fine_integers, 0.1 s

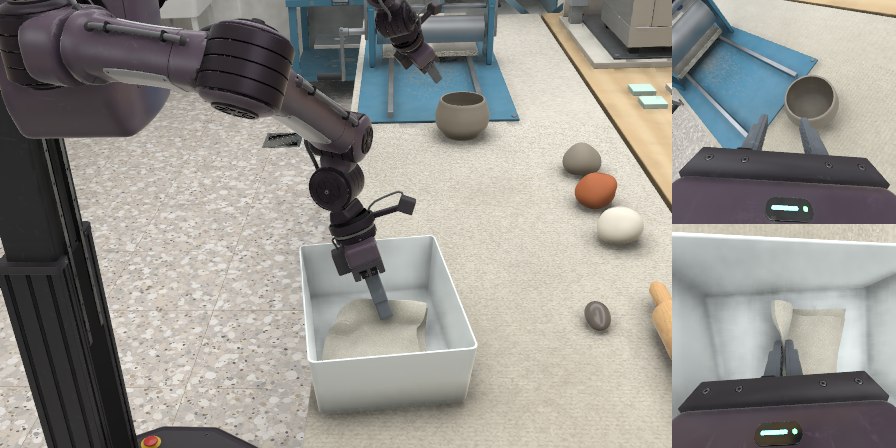R 492 -172 39, 32 -21 -93, 11 -96 25, 4. L 591 600 168, 38 58 -72, 54 -77 -34, 45. Camera 516 -1153 721, -8 88 -48, 100 7 -5
49246,-17159,3863,28642,2207,4500,402,59051,59970,16824,-24426,-5988,-7403,4524

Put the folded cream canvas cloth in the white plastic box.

49199,-17193,3716,28685,2195,4493,1505,59073,59953,16828,-24418,-5996,-7414,4524
